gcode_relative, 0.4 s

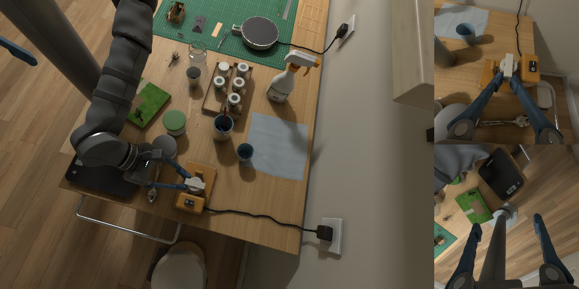R 399 -115 1080, 0 0 -100, 8 -100 0, 124. L 733 55 827, 58 40 -71, 57 -82 0, 17. Camera 834 40 1435, -20 26 -95, 63 77 8

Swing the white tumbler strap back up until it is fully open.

T1 G91 G1 X0.0 Y0.1 Z0.0
T2 G91 G1 X-0.9 Y-1.4 Z22.3 A-3.6 B4.9 C-0.3 S12.3
